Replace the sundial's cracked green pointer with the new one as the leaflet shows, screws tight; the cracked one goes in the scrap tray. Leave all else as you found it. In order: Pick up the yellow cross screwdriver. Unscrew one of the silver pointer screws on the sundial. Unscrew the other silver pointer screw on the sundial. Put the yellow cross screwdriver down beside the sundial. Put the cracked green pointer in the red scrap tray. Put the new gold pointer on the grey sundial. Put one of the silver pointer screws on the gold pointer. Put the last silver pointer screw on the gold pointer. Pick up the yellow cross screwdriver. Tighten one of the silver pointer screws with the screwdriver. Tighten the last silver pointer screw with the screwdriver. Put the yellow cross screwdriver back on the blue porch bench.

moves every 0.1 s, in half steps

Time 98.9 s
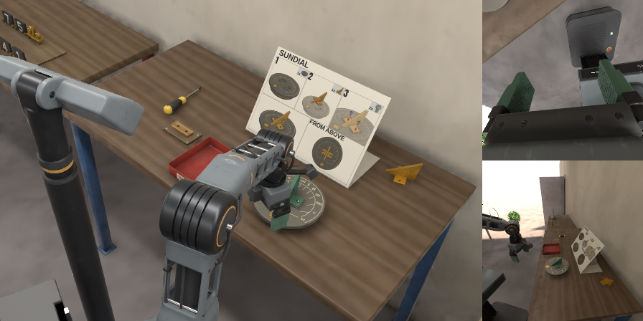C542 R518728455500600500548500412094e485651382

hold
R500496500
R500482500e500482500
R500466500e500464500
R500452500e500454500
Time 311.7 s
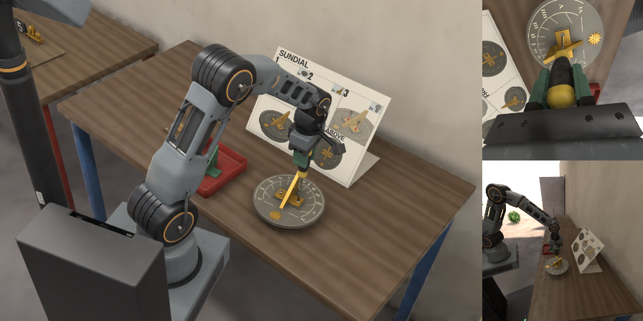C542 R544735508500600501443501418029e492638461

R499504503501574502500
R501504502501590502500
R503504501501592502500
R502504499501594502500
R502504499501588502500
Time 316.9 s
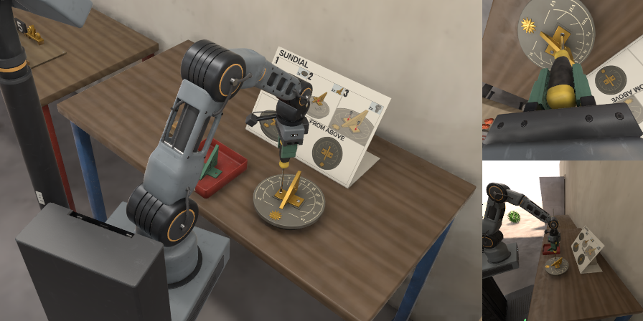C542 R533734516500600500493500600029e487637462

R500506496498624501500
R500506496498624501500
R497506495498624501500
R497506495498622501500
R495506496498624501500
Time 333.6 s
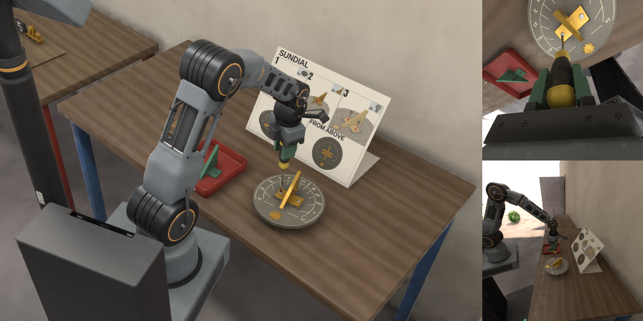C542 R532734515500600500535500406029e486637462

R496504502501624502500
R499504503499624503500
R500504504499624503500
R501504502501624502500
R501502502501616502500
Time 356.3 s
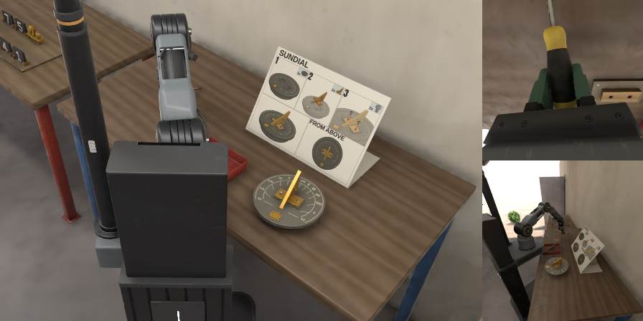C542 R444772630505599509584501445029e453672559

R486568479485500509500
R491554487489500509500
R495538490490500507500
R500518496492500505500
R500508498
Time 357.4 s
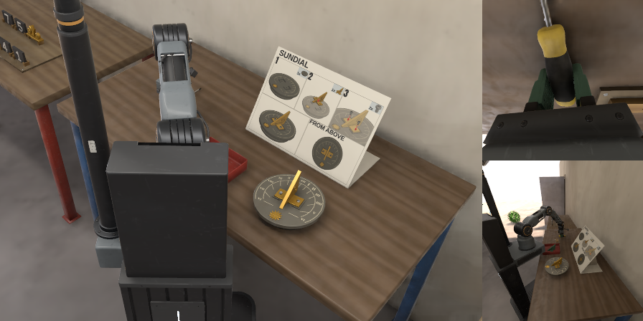C542 R442783627500600501584501445029e453679562

hold
hold
hold
hold
hold
R500498500
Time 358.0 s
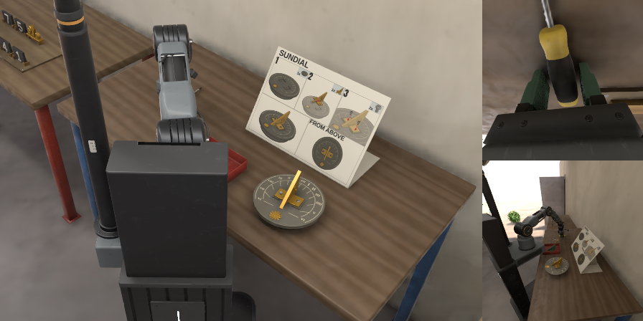C542 R442784627499600500584501445045e453680562

hold
hold
hold
R500484500
R500464498
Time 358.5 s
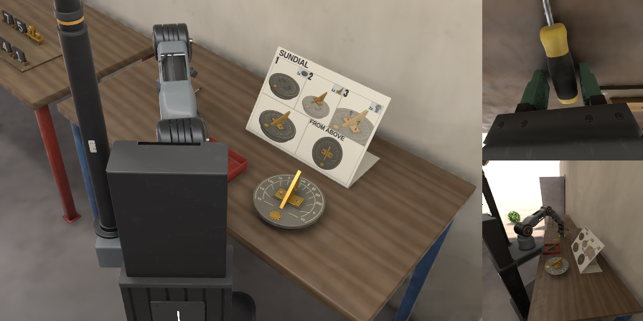C542 R442782627499600500584501445045e453680562

R500444498
R502432494
R501414484
R502404474
R502418470
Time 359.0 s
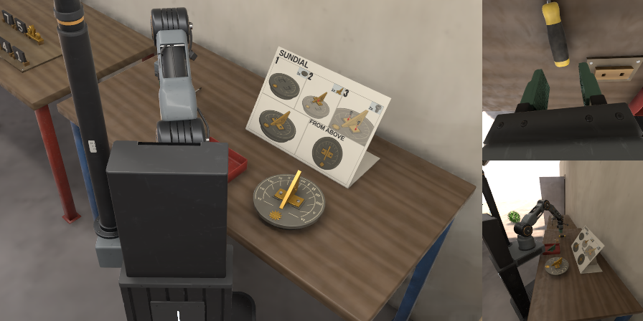C542 R442761623499600500584501445045e454665555

R502446474
R501474486
hold
hold
hold
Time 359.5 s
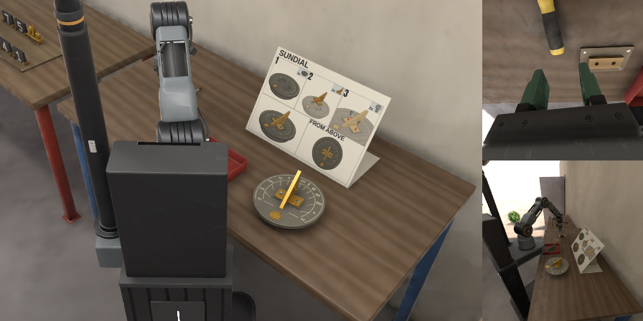C542 R442756620499600500584501445045e455659551

hold
hold
hold
hold
hold
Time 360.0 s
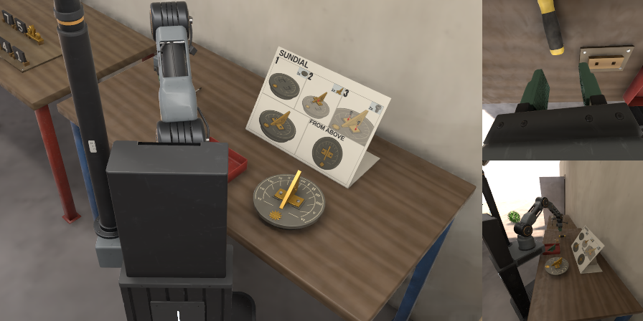C542 R442756620499600500584501445045e455659551

done
